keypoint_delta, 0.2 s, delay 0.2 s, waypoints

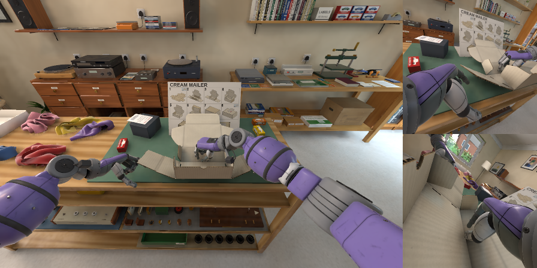R -4 497 461, -24 96 12, -85 -27 44, 1, tips 14 35 124, 16 58 125, 6 44 74, -10 40 66. L -235 474 360, 70 71 -10, -11 -3 -99, 51, tips 15 -2 124, 15 -92 126, 6 -44 74, -10 -40 66. Base. Head 0 38. Camera 1370, 0 62 79, 100 0 0

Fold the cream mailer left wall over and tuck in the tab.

R500504474500500500500500500t501500500i500501500m500500499r500500500 L500499499500500496501501505t500501500i500500499m500500500r500500500 B500500500 E499500
